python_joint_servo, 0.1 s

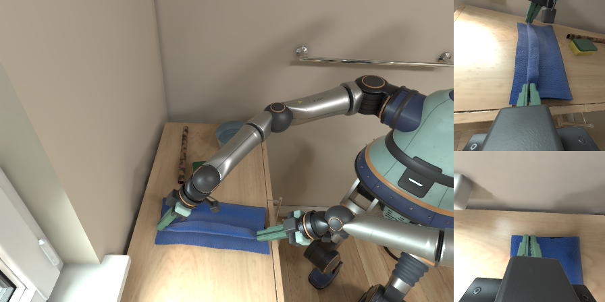R joints 82 32 -91 39 -119 59 -115, 688 -441 33, 43 -37 -82, -72 -69 -7, 3. L joints 85 -5 -107 71 -114 28 -125, 503 -223 33, 35 -65 -67, -69 -67 28, 3. Torso joints 278. Camera 918 34 768, -53 -52 -66, -72 69 3
right.servo_j([1.423, 0.557, -1.593, 0.677, -2.084, 1.034, -2.014])
right.gripper.move(0.003)
left.servo_j([1.478, -0.094, -1.871, 1.231, -1.988, 0.487, -2.186])
left.gripper.move(0.003)
torso.move(0.278)

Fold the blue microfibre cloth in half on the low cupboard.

right.servo_j([1.423, 0.550, -1.592, 0.665, -2.082, 1.032, -2.020])
right.gripper.move(0.014)
left.servo_j([1.478, -0.094, -1.872, 1.227, -1.981, 0.485, -2.194])
left.gripper.move(0.014)
